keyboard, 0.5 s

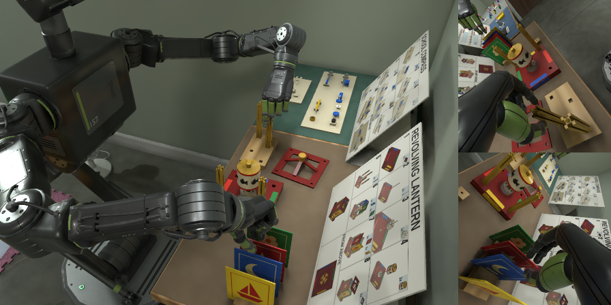R 34 589 428, 29 95 -12, 38 0 92, 14, tips 14 32 124, 23 62 125, 6 61 125, -10 40 66, -21 39 59. L 104 622 883, 0 100 0, 38 0 93, 17, tips 15 -25 124, 15 -69 125, 6 -43 74, -10 -40 66, -21 -39 59. Base. Camera 1540, -2 65 76, 100 2 0

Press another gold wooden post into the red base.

L> f2 x10 thumb 0 -7 0 index 0 7 0
